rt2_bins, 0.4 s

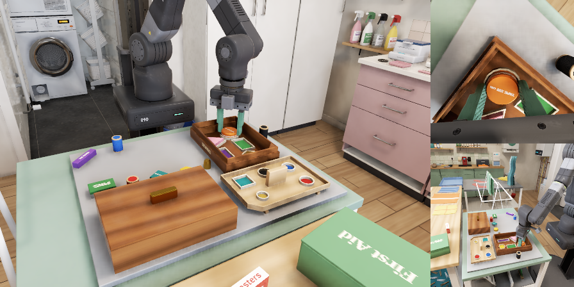R 488 106 40, 0 0 -100, 70 71 0, 46. Base. Camera 1202 -292 435, -79 39 -48, 43 90 2

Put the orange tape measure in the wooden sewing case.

0 128 128 127 129 127 128 113 128 128 128
